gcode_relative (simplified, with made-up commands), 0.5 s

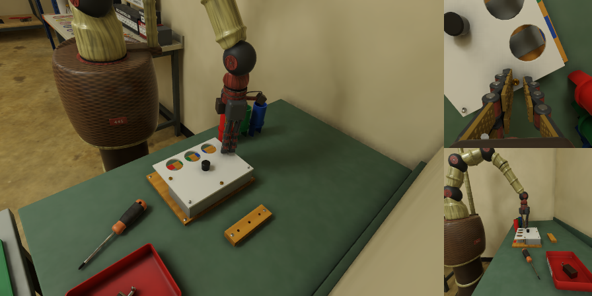R 505 305 85, -1 -1 -100, -99 17 1, 15. Base. Camera 1034 8 581, -68 36 -64, 40 91 9

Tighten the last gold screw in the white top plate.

G91 G1 X0.3 Y-1.5 Z1.3 A0.6 B0.0 C64.3 S15.4
